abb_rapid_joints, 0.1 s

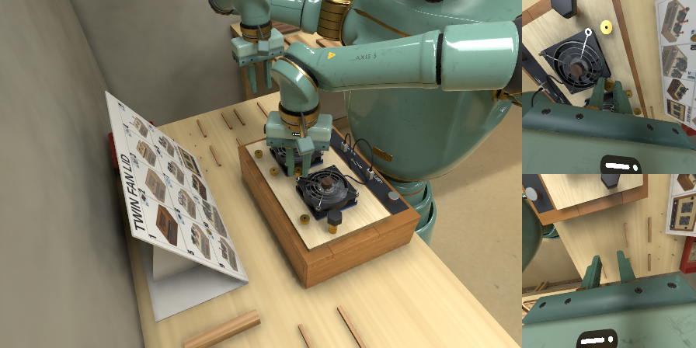R joints 111 64 -74 132 161 -133 51, 354 -255 204, 0 0 -100, 94 -33 0, 29. L joints 133 5 -115 86 151 -88 130, 483 -7 174, 0 1 -100, 59 -81 0, 17. Torso joints 269. Base. Camera 843 323 660, -44 -55 -71, -74 67 -6
T_ROB_R: MoveAbsJ [111.5,63.6,-74.1,132.3,160.9,-133.3,51.0], vmax, fine, tool0;
T_ROB_R: g_MoveTo 28.8;
T_ROB_L: MoveAbsJ [133.2,5.4,-115.3,86.3,151.0,-88.2,130.1], vmax, fine, tool0;
T_ROB_L: g_MoveTo 16.6;
Set_torso [268.9];
Set_base [0.0,0.0,0.0];

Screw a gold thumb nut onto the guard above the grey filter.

T_ROB_R: MoveAbsJ [111.4,63.6,-74.1,132.3,160.9,-133.3,51.0], vmax, fine, tool0;
T_ROB_L: MoveAbsJ [132.7,5.4,-115.4,86.4,150.3,-87.6,130.0], vmax, fine, tool0;
T_ROB_L: g_MoveTo 0.0;
Set_base [0.0,-0.1,0.0];
